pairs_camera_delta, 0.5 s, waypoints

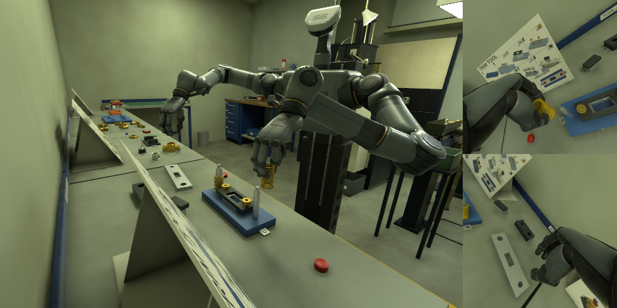R -228 -91 897, -3 95 30, -53 24 -81, 29, tips 17 24 123, 26 70 125, 6 70 125, -13 40 67. L 87 37 540, -1 95 31, 69 -21 69, 24, tips 17 -26 123, 25 -66 125, 6 -65 124, -13 -42 57. Base. Camera 1232, 2 -95 -31

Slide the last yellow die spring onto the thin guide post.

R: position x=+1 y=-1 z=+0 rotation rx=+0.0 ry=+0.2 rz=+0.0 grip=-1 thumb thumb_x=+0 thumb_y=+0 thumb_z=+0 index index_x=+0 index_y=+0 index_z=+0 middle middle_x=+0 middle_y=+0 middle_z=+0 ring ring_x=+0 ring_y=+0 ring_z=+0 | L: position x=-20 y=-5 z=+20 rotation rx=+0.0 ry=-1.9 rz=-0.6 grip=-15 thumb thumb_x=+1 thumb_y=-12 thumb_z=-3 index index_x=-1 index_y=+7 index_z=-2 middle middle_x=+0 middle_y=+6 middle_z=-2 ring ring_x=+0 ring_y=+1 ring_z=+1 | base forward=+0 left=+0 turn_left=+0.0
